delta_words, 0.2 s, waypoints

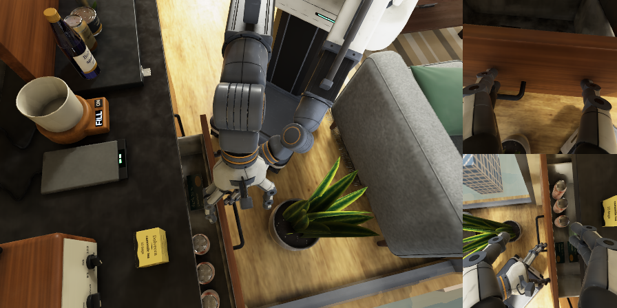R 39 523 101, 6 92 -39, -99 0 -16, 97, tips 0 -58 146, 12 57 147, -12 57 147. L 7 712 228, -73 65 -20, -26 1 97, 126, tips 0 76 145, 12 -74 147, -12 -74 147. Camera 1416, 4 92 39, 100 -4 0

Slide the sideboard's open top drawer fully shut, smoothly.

R right 0 open 1t500500500i500500500m500500500 L left 43 up 1 near 10 ccw 1t500498501
